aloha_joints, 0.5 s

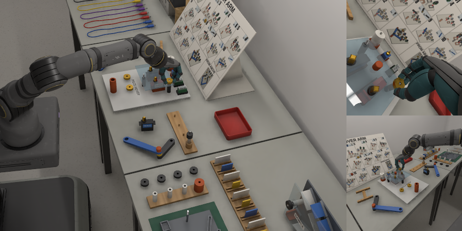R joints 48 41 74 89 -48 44 13, 582 67 66, 1 -1 -100, 94 34 0, 17, tips 11 22 104, 19 54 105, 3 51 105. Torso joints 346. Camera 353 -1159 1134, 14 69 -71, 99 -16 4
[0.843, 0.717, 1.298, 1.550, -0.845, 0.772, 0.229, 0.22, 0.011, 0.022, 0.104, 0.019, 0.054, 0.105, 0.003, 0.051, 0.105, 0.346]

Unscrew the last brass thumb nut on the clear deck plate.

[0.821, 1.046, 1.496, 1.314, -0.751, 1.049, -0.503, 0.04, 0.014, 0.038, 0.100, 0.017, 0.042, 0.101, 0.004, 0.047, 0.103, 0.347]
